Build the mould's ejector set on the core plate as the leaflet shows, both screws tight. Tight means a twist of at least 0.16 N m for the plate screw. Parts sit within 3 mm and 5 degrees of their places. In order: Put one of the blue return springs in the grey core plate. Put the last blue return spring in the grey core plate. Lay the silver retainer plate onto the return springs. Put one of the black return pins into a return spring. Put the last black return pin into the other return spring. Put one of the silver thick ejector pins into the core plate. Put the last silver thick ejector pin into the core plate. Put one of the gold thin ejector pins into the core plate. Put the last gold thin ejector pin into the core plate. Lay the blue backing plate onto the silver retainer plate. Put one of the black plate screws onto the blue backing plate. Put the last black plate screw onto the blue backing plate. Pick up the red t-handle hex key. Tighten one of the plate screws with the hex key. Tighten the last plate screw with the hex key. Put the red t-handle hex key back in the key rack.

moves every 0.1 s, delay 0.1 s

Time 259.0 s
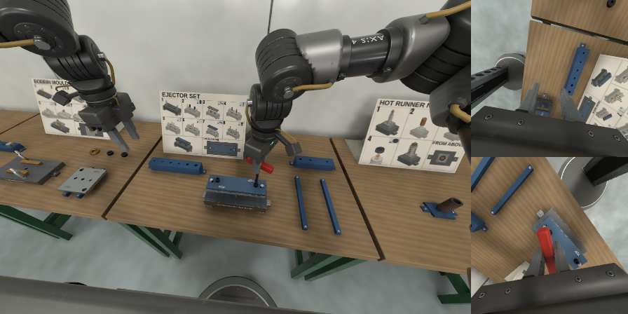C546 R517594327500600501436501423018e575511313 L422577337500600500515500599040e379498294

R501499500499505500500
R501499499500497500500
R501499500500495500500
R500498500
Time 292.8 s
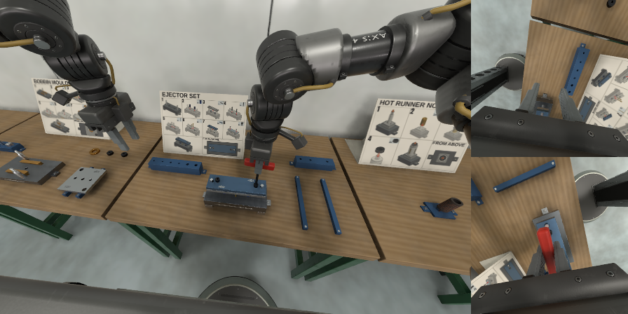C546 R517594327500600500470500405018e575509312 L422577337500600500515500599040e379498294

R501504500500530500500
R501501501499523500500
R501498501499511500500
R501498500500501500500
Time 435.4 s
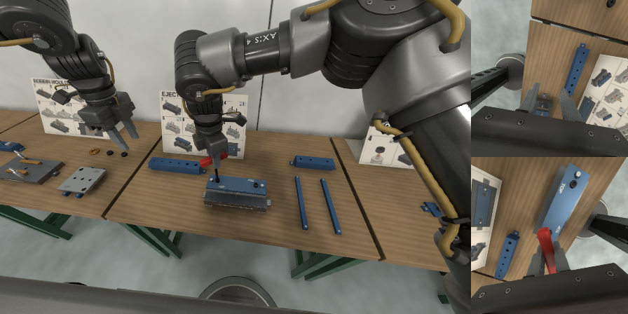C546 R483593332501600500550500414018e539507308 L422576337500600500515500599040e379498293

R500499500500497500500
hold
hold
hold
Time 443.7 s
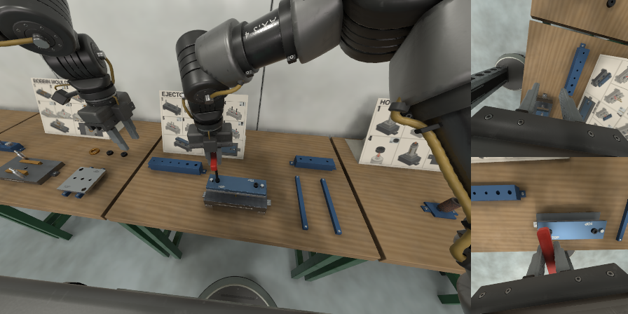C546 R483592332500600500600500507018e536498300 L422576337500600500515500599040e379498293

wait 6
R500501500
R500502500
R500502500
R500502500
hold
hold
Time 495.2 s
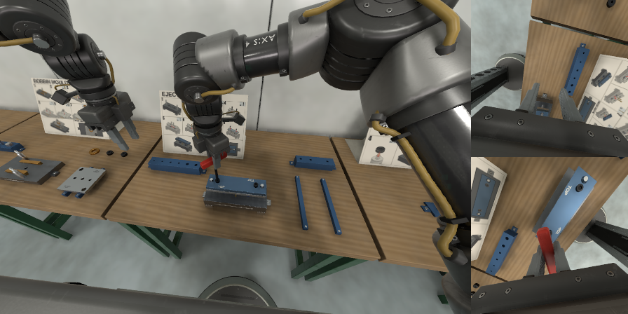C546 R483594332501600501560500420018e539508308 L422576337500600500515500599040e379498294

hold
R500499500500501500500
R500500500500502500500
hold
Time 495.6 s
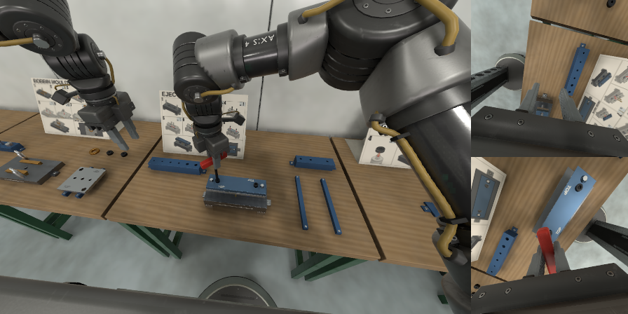C546 R483594332501600501560500420018e538508308 L422576337500600500515500599040e379498294

hold
R500500500
R500500500500501500500
hold
R500500501500501500500
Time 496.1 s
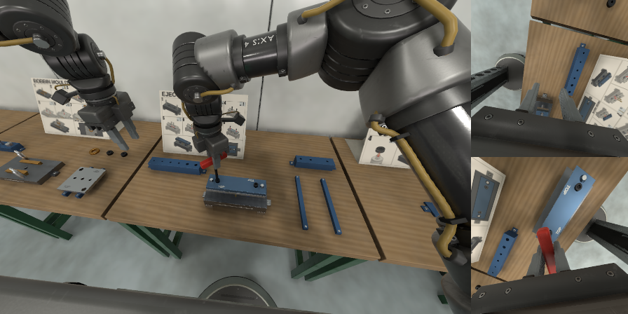C546 R483594332502600501558500419018e538508308 L422576337500600500515500599040e379498294

R500500501500501500500
hold
R501500500501501501500
R501500500501501501500
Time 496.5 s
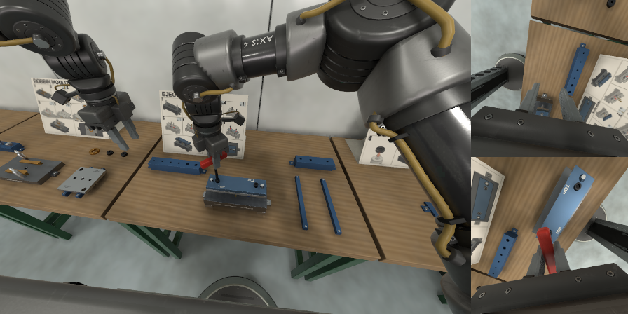C546 R483594332502600500557499418018e538508308 L422576337500600500515500599040e379498294

R500500499501502500500
hold
R500500500500501500500
hold
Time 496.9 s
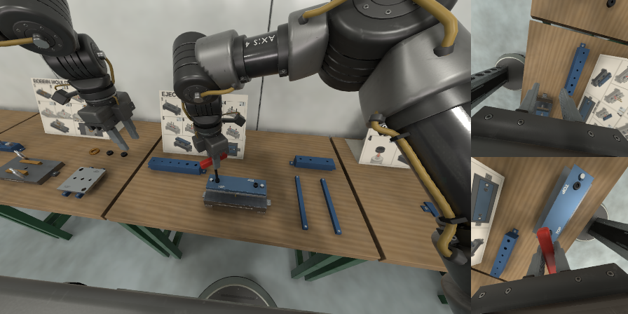C546 R483594332501600501556500417018e538508308 L422576337500600500515500599040e379498293

R500500500500501500500
R500500501500501500500
R500500501500501500500
R500500501500501500500
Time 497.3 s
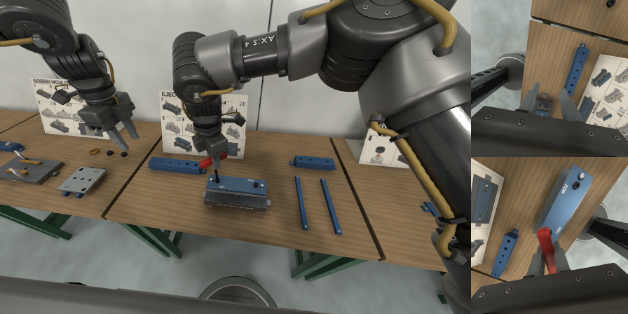C546 R483594332501600501555500416018e538508308 L422576337500600500515500599040e379498293

hold
R500500500501501500500
R500500499501502500500
hold
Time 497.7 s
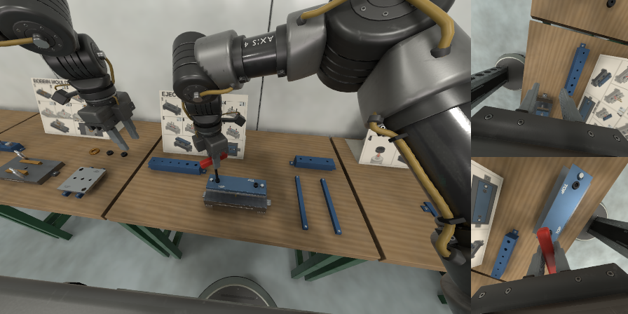C546 R483594332502600501554500416018e538508308 L422576337500600500515500599040e379498294

R500500500
R501500501500501501500
hold
R500500501500501500500
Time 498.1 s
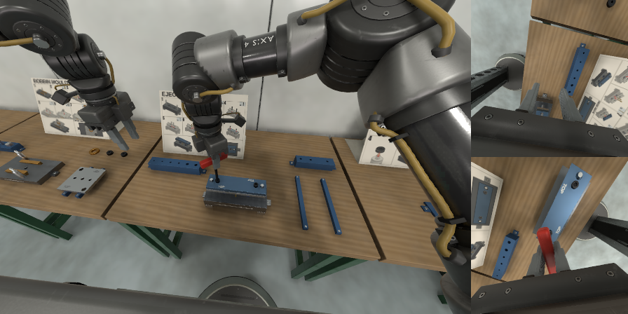C546 R483594332501600501552500415018e539508308 L422576337500600500515500599040e379498294

R500500501500501500500
hold
R500500500501501500500
R500500500501501500500
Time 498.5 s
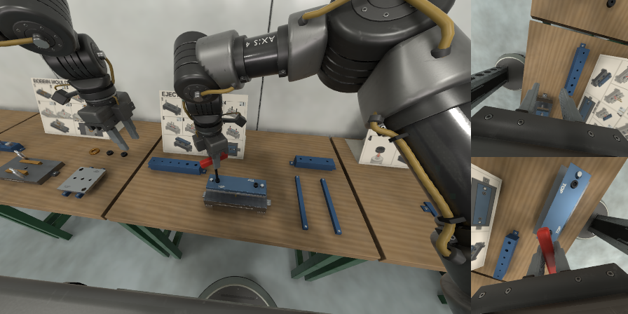C546 R483594332501600500551500414018e539509309 L422576337500600500515500599040e379498294

hold
R500500501500501500500
R500500501500502500500
hold
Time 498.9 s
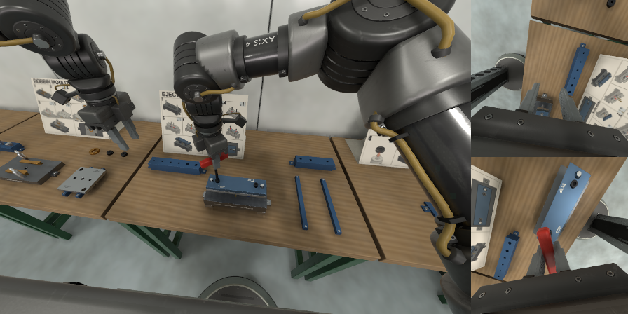C546 R483594332501600501550500414018e539509309 L422576337500600500515500599040e379498294

hold
R500500500501501500500
hold
hold
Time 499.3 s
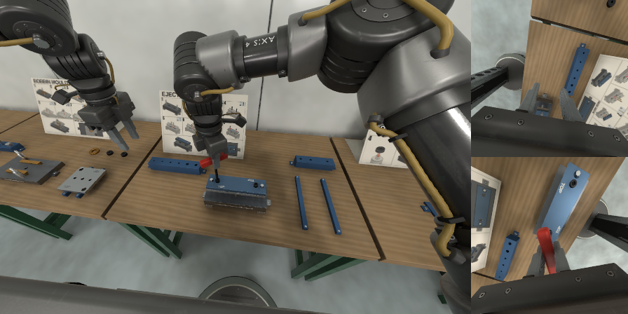C546 R483594332501600500549500413018e539509309 L422576337500600500515500599040e379498294

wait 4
R500500501500502500500
hold
hold
R500500500501501500500
R500500500501499500500
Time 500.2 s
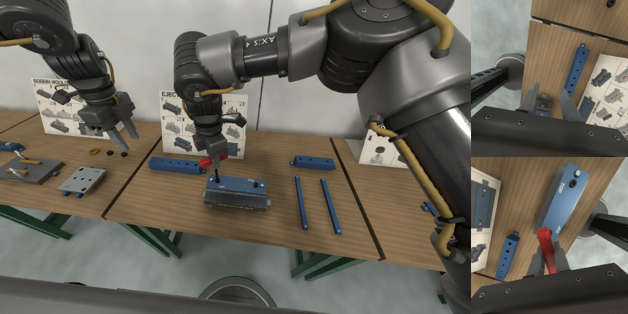C546 R483594332501600500549500413018e539509309 L422576337500600500515500599040e379498294

R500500500501498500500
R500499501500496500500
R500499501500496500500
R501497501500497500500
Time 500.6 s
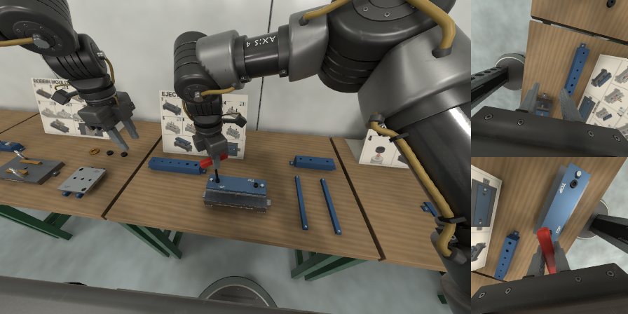C546 R483594332501600501551500414018e539509309 L422576337500600500515500599040e379498294

R501496500
R501494500
R500494500
R500493500
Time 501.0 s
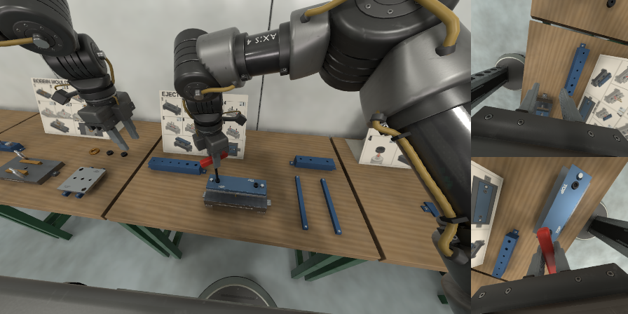C546 R483593332501600500553500415018e539508308 L422576337500600500515500599040e379498293

hold
R500497499
hold
hold
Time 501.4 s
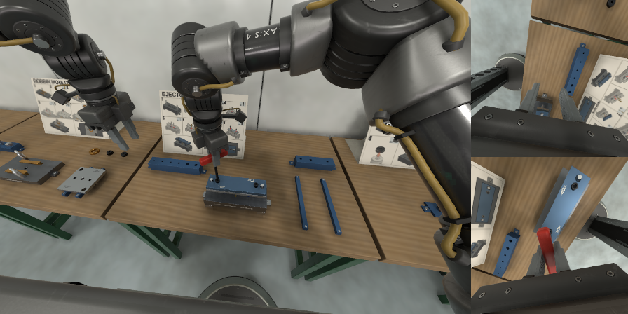C546 R483591332501600501553500415018e539507307 L422576337500600500515500599040e379498293

hold
R500499500
R500497500
R500494500500499500500
R502491500500498500500
R505488501500495500500
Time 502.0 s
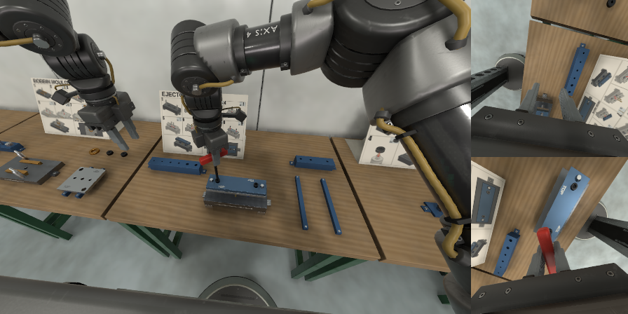C546 R483590332501600501554500416018e539506307 L422576337500600500515500599040e379498293

R509486502500493500500e507486493
R514487503500489500500
R519489503500486500500
R525493503500483500500
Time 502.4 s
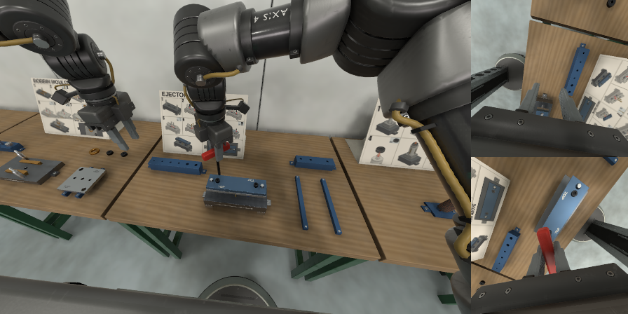C546 R486585333501600501561500421018e541502305 L422576337500600500515500599040e379498293

R530496504500481500500
R534499506500480500500
R536500507500480500500
R538501506500480499500
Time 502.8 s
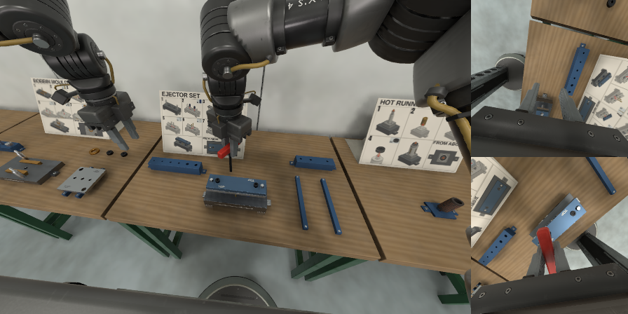C546 R497583334501600501579500439018e551498305 L422576337500600500515500599040e379498293

R541502506500479499500
R542502506500479500500
R541501507500480500500
R540500508500480500500
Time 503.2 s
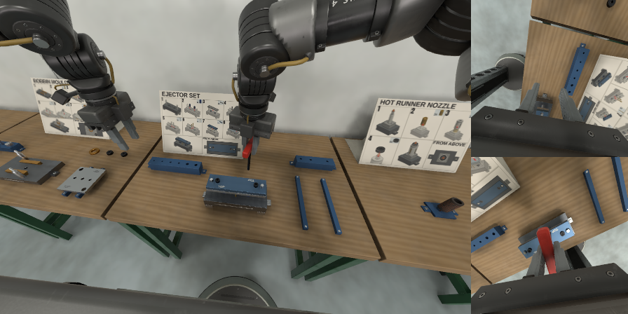C546 R512584337501600501593500463018e564496305 L422576337500600500515500599040e379498293

R539499508500480499500e525493493
R539499507500480499500
R541500506500479500500
R541501507500480500500
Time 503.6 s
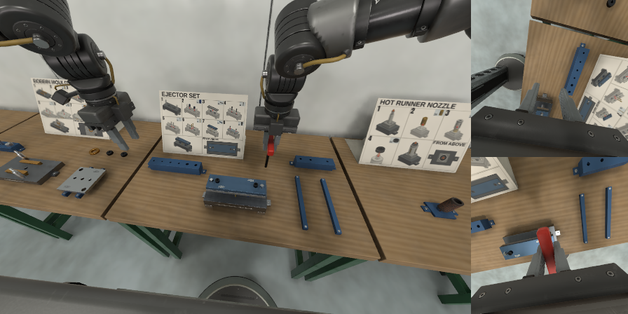C546 R526584340501600501599499486018e575494302 L422576337500600500515500599040e379498293

R542501509500480500500
R540502512499479499500e519497492
R538503513499479499500e520502496
R538504514500479499500e523510500
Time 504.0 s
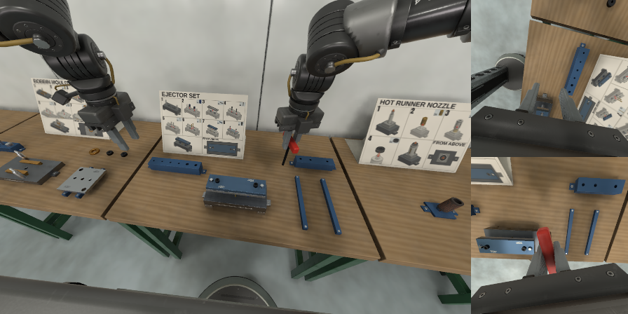C546 R543585343500600501599500517018e586494300 L422576337500600500515500599040e379498293

R539506516500480500500e528518503
R540507517500480500500e526520505
R540507517500479500500
R539506516500479500500e517512501
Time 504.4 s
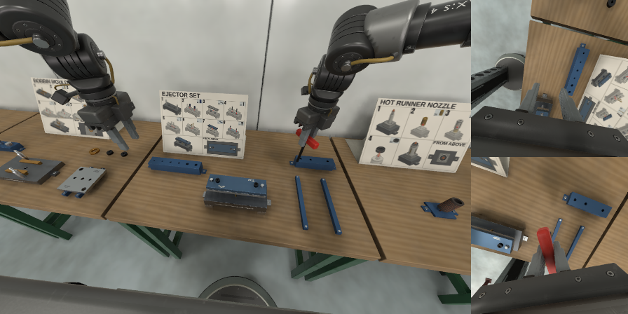C546 R557587349500600501592499540018e595499300 L422576337500600500515500599040e379498293

R537506516500479499500e515513501
R536505516500480499500
R536505516500479499500
R539506517500479500500e510511502
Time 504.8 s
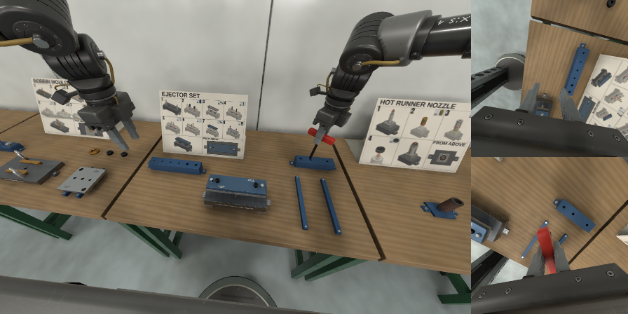C546 R573590356500600501575499567018e601504301 L422576337500600500515500599040e379498294

R538506518500479500500
R537508517500480500500e507514505
R535508515501479499500e505514506
R533508514501480499500
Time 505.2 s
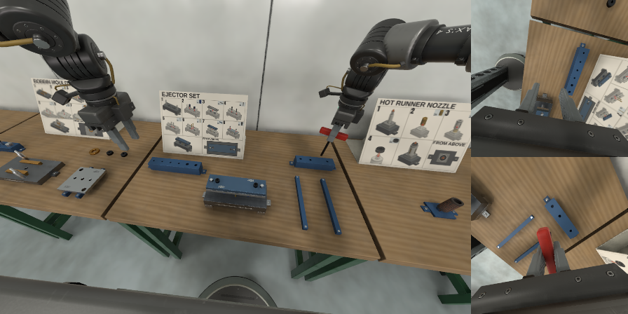C546 R586592362500600500556500583018e603509303 L422576337500600500515500599040e379498294

R532507514500480500500
R529511513500482500500e499516509
R525515511500484500500
R517520507500488499500e504521508
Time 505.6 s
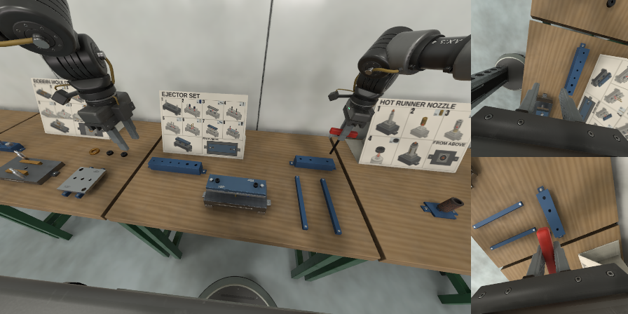C546 R601596368500600500529500596018e604514305 L422576337500600500515500599040e379498294

R511521505500491499500
R506520502500495500500
R503517501
R501513500
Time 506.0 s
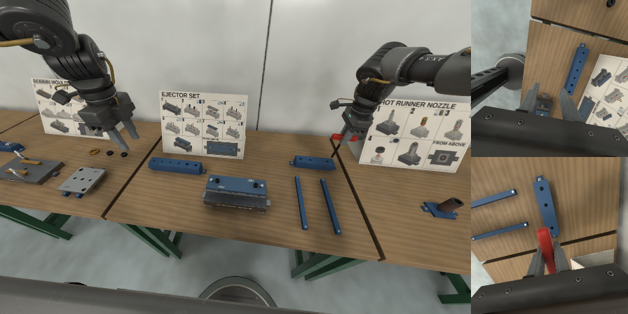C546 R606604370500600500516500599018e605521308 L422576337500600500515500599040e379498293

R500511500
R500508500
R500505500
hold
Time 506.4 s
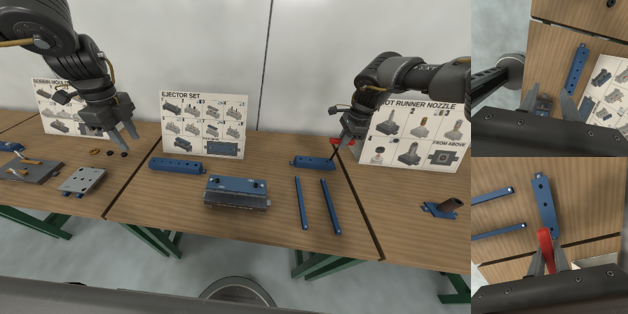C546 R606609370500600500516500599018e606524309 L422576337500600500515500599040e379498294

hold
hold
R499500501500499500500
R499501502
R498503503500499500500
